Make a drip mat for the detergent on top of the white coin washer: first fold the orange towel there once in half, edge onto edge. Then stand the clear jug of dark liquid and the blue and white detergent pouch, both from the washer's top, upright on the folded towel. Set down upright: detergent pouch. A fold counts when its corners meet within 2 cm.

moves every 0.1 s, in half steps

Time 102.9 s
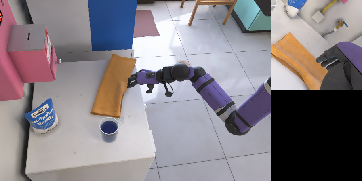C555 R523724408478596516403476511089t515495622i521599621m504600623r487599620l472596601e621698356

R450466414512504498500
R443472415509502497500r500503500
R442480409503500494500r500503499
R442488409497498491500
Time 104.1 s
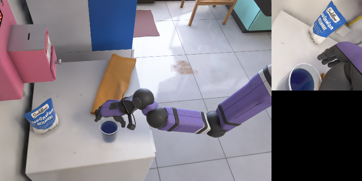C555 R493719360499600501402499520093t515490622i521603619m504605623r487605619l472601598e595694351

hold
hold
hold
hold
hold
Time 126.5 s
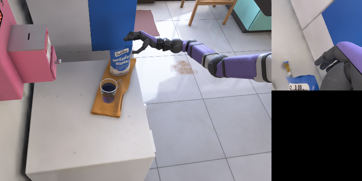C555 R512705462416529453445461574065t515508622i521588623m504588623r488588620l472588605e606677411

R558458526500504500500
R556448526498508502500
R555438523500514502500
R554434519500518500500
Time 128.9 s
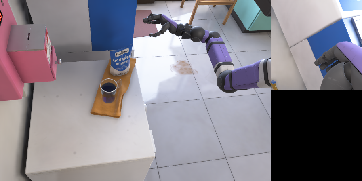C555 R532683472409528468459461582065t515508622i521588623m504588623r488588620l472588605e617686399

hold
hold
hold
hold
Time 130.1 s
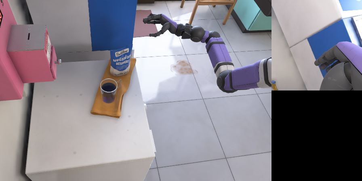C555 R532683472409528468459461582065t515508622i521588623m504588623r488588620l472588605e617686399

hold
hold
hold
hold
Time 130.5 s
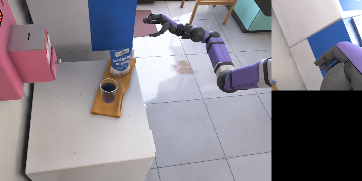C555 R532683472409528468459461582065t515508622i521588623m504588623r488588620l472588605e617686399

hold
hold
hold
hold
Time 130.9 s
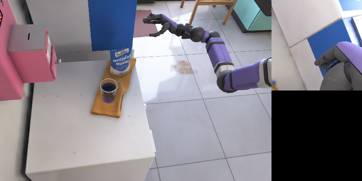C555 R532683472409528468459461582065t515508622i521588623m504588623r488588620l472588605e617686399

hold
hold
hold
hold
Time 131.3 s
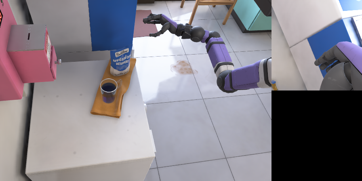C555 R532683472409528468459461582065t515508622i521588623m504588623r488588620l472588605e617686399

hold
hold
hold
hold
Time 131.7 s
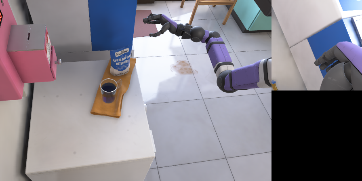C555 R532683472409528468459461582065t515508622i521588623m504588623r488588620l472588605e617686399

hold
hold
hold
hold
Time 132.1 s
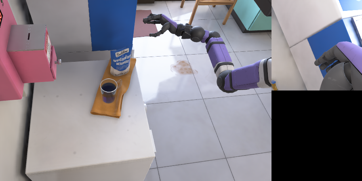C555 R532683472409528468459461582065t515508622i521588623m504588623r488588620l472588605e617686399

hold
hold
hold
hold
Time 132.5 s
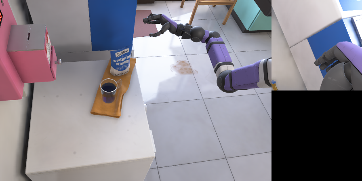C555 R532683472409528468459461582065t515508622i521588623m504588623r488588620l472588605e617686399

hold
hold
hold
hold
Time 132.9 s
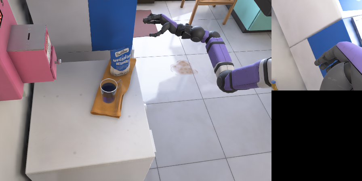C555 R532683472409528468459461582065t515508622i521588623m504588623r488588620l472588605e617686399

hold
hold
hold
hold
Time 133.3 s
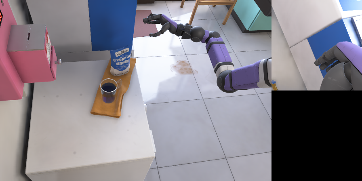C555 R532683472409528468459461582065t515508622i521588623m504588623r488588620l472588605e617686399

hold
hold
hold
hold
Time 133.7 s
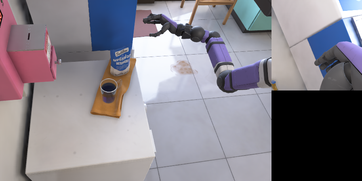C555 R532683472409528468459461582065t515508622i521588623m504588623r488588620l472588605e617686399

hold
hold
hold
hold
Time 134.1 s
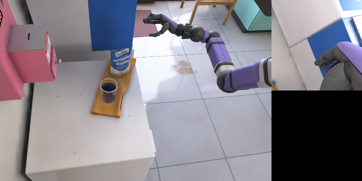C555 R532683472409528468459461582065t515508622i521588623m504588623r488588620l472588605e617686399

hold
hold
hold
hold
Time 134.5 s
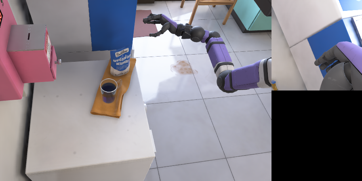C555 R532683472409528468459461582065t515508622i521588623m504588623r488588620l472588605e617686399

hold
hold
hold
hold
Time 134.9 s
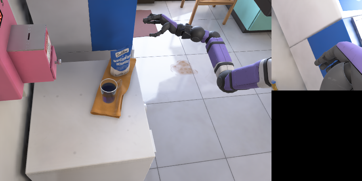C555 R532683472409528468459461582065t515508622i521588623m504588623r488588620l472588605e617686399

hold
hold
hold
hold
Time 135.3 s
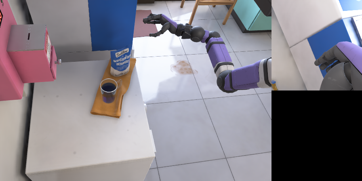C555 R532683472409528468459461582065t515508622i521588623m504588623r488588620l472588605e617686399

hold
hold
hold
hold
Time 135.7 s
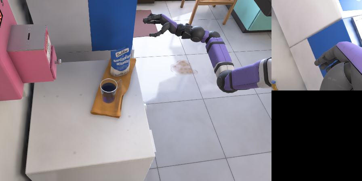C555 R532683472409528468459461582065t515508622i521588623m504588623r488588620l472588605e617686399

hold
hold
hold
hold
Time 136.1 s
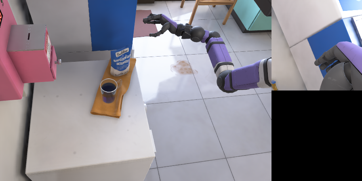C555 R532683472409528468459461582065t515508622i521588623m504588623r488588620l472588605e617686399

hold
hold
hold
hold
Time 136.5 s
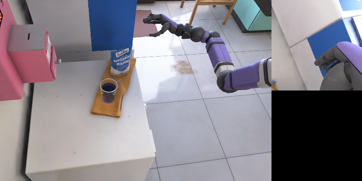C555 R532683472409528468459461582065t515508622i521588623m504588623r488588620l472588605e617686399

hold
hold
hold
hold
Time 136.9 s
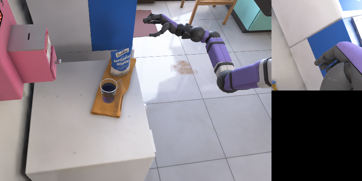C555 R532683472409528468459461582065t515508622i521588623m504588623r488588620l472588605e617686399

hold
hold
hold
hold
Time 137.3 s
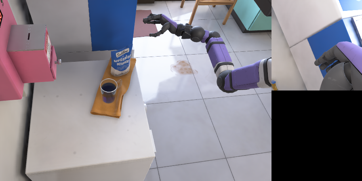C555 R532683472409528468459461582065t515508622i521588623m504588623r488588620l472588605e617686399

hold
hold
hold
hold
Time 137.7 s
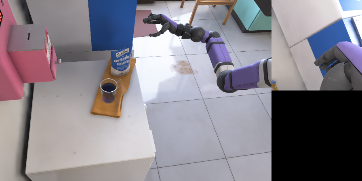C555 R532683472409528468459461582065t515508622i521588623m504588623r488588620l472588605e617686399

hold
hold
hold
hold
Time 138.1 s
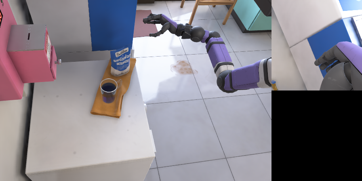C555 R532683472409528468459461582065t515508622i521588623m504588623r488588620l472588605e617686399

hold
hold
hold
hold
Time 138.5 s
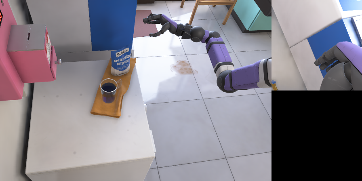C555 R532683472409528468459461582065t515508622i521588623m504588623r488588620l472588605e617686399

hold
hold
hold
hold
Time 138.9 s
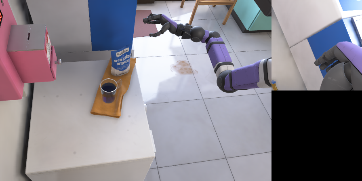C555 R532683472409528468459461582065t515508622i521588623m504588623r488588620l472588605e617686399

hold
hold
hold
hold
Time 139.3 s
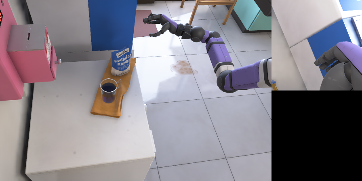C555 R532683472409528468459461582065t515508622i521588623m504588623r488588620l472588605e617686399

hold
hold
hold
hold
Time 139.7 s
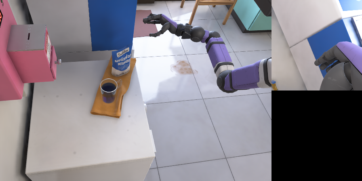C555 R532683472409528468459461582065t515508622i521588623m504588623r488588620l472588605e617686399

hold
hold
hold
hold
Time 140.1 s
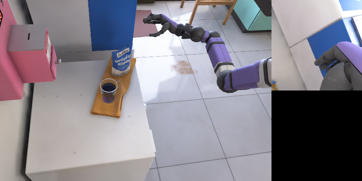C555 R532683472409528468459461582065t515508622i521588623m504588623r488588620l472588605e617686399

hold
hold
hold
hold
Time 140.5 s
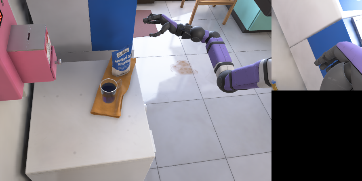C555 R532683472409528468459461582065t515508622i521588623m504588623r488588620l472588605e617686399

hold
hold
hold
hold
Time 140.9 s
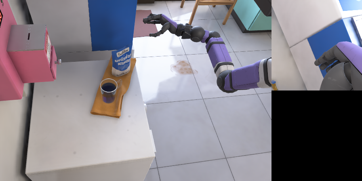C555 R532683472409528468459461582065t515508622i521588623m504588623r488588620l472588605e617686399

hold
hold
hold
hold
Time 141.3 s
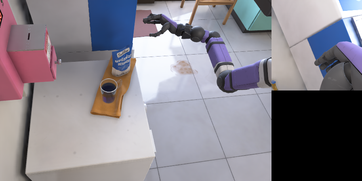C555 R532683472409528468459461582065t515508622i521588623m504588623r488588620l472588605e617686399

hold
hold
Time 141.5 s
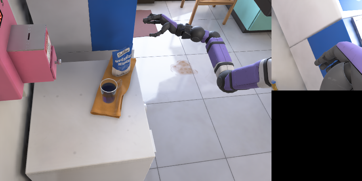C555 R532683472409528468459461582065t515508622i521588623m504588623r488588620l472588605e617686399

hold
hold
hold
hold
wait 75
done
